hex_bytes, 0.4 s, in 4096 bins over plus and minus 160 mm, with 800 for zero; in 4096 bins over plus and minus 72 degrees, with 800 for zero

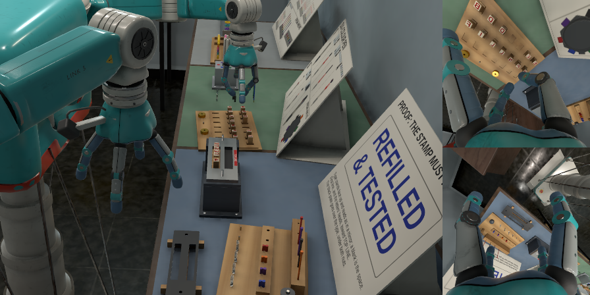R -118 427 659, 0 100 0, 9 0 100, 126, tips 0 -73 123, 72 0 123, 0 72 123, -72 0 123. L 71 541 1266, 1 100 -6, 100 -1 5, 15, tips 0 14 123, 96 0 109, 0 -15 124, -96 0 109. Base. Camera 678, 2 49 87, 100 -5 0

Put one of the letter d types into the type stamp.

800800800800800800000800800800800800800800800800800800800C0390D9078008457D7E1B800800800800800800800800800800800800800800800
